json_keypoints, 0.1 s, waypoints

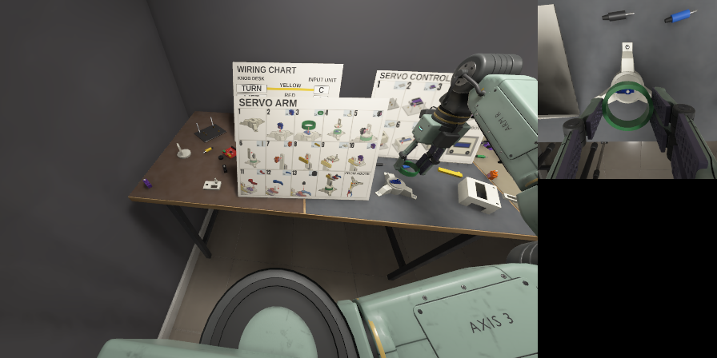R 664 -373 109, 0 0 -100, -2 -100 0, 54. Base. Camera 234 8 482, 66 7 -75, 10 -99 0
{"arm": {"points": [664.7, -372.5, 229.1, 665.1, -335.8, 109.0, 663.5, -409.7, 109.1]}, "base": [0.0, 0.0, 0.000]}

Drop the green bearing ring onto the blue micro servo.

{"arm": {"points": [662.6, -372.2, 207.5, 665.5, -340.8, 87.3, 662.6, -405.4, 87.7]}, "base": [0.0, 0.5, 0.000]}
